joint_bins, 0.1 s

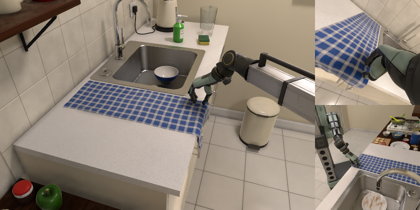R joints 91 86 130 130 29 -60 -53, 120 -731 926, 1 0 -100, 67 -74 1, 24, tips 15 27 124, 21 66 125, 4 66 125, -13 67 122. Torso joints 669. Camera 680 -18 1564, -36 -72 -60, -89 45 0

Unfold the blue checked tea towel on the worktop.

128 128 128 128 128 128 128 64 128 128 128 128 128 128 128 128 128 128 128 128 128
